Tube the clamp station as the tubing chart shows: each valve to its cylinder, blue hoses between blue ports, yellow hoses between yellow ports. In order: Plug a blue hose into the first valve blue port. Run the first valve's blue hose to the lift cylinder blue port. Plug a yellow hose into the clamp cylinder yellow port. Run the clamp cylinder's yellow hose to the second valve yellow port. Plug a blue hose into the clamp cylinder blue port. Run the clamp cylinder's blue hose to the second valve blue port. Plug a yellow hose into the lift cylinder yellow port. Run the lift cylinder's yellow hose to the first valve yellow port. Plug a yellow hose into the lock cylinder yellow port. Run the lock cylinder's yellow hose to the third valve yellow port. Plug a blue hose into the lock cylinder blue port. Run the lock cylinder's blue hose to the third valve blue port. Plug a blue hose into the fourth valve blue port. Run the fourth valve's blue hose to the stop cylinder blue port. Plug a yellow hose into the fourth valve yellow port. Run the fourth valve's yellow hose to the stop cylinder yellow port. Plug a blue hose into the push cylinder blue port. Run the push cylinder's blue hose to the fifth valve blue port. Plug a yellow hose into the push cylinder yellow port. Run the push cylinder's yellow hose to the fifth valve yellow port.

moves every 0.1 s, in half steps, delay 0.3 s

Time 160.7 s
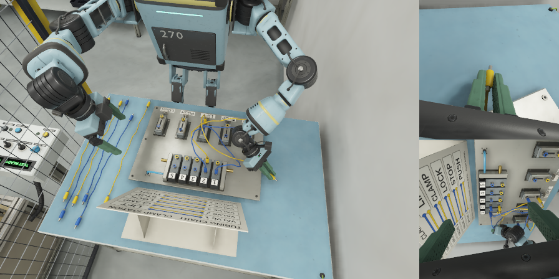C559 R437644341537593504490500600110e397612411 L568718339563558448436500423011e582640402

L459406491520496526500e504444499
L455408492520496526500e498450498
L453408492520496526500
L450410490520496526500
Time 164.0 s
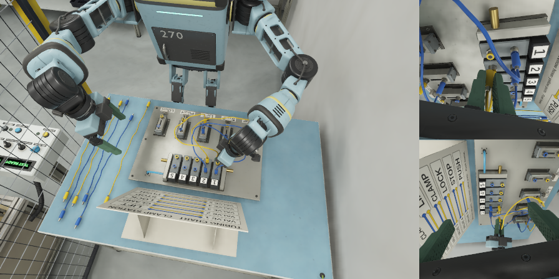C559 R437644341537593504490500600110e397612411 L512701349466592519450499413011e577638399

L500514500
L500514500
L500512500
L500512500
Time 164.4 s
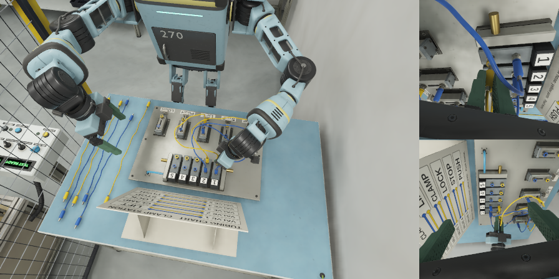C559 R437644341537593504490500600110e397612411 L512705350466592519450499413011e577640399

hold
hold
hold
L500508500
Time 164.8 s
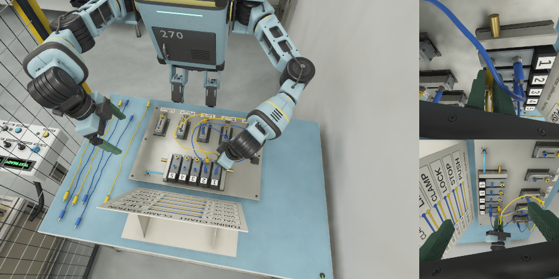C559 R437644341537593504490500600110e397612411 L512707350466592519450499413011e577641399

L500512500
L500516500
L500518500e496500499
L500522500
L500526500
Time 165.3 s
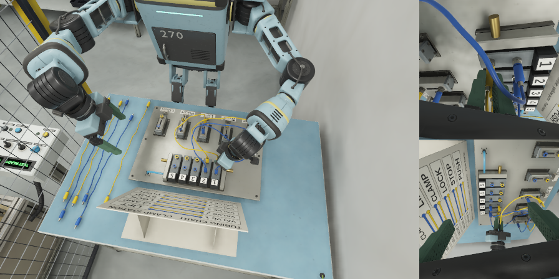C559 R437644341537593504490500600110e397612411 L512707350466592519450499413011e577642399

L500530500
L500528500
L500530500
L500536500500498498500
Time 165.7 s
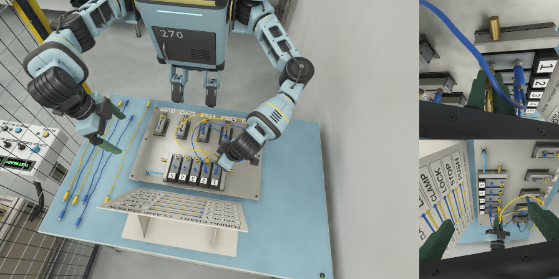C559 R437644341537593504490500600110e397612411 L512709350465592519450499413011e576641399

L499502496500500500500
L500502498500500498500
R499500496
hold
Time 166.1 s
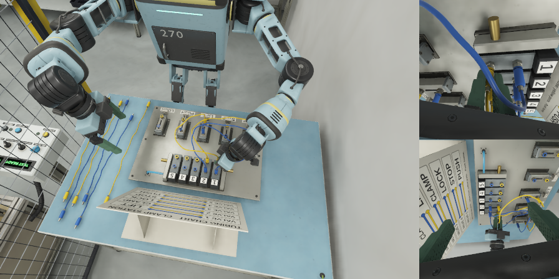C559 R437644341537593504490500600110e397612411 L512709350464591519451499413011e576642399

hold
hold
L500500500
L500498500
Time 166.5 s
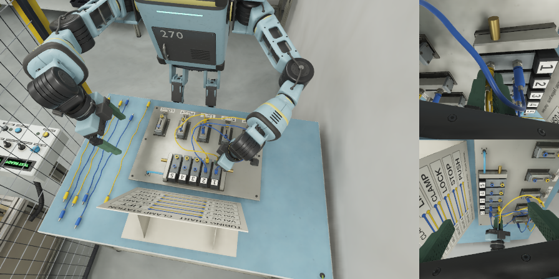C559 R437644341537593504490500600110e397612411 L512709350465592519450500413011e576642399

L500496500
hold
hold
L500500500
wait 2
